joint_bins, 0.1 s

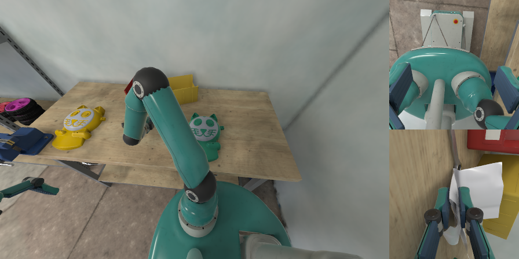R joints 27 24 128 -114 70 63, 371 -565 940, 6 -89 -46, 3 -46 89, 11. L joints -50 29 67 -13 99 50, 367 -56 1204, 0 0 -100, 0 -100 0, 96. Torso joints 528. Camera 68 -75 1498, 6 -61 -79, -100 -9 0

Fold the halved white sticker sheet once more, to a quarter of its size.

128 128 128 128 128 128 15 128 128 128 128 128 128 255 128
